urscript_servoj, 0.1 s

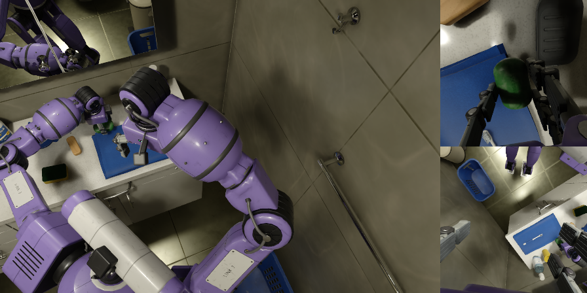R joints 164 55 -78 85 -36 115 -100, 339 -4 635, 0 0 -100, 0 100 0, 128. L joints 58 78 -36 86 76 -83 -33, 600 452 76, 12 7 -99, 79 60 14, 52. Torso joints 477. Camera 42 -230 1368, 46 12 -88, 38 -92 7
servoj([2.8697, 0.9626, -1.3666, 1.4837, -0.6272, 2.0124, -1.7406]) # right
rq_move(0) # right
servoj([1.0071, 1.3588, -0.6220, 1.4957, 1.3207, -1.4470, -0.5793]) # left
rq_move(150) # left
set_torso([0.477])

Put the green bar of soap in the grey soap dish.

servoj([1.0004, 1.3592, -0.6177, 1.3846, 1.2822, -1.3617, -0.7433]) # left
rq_move(164) # left
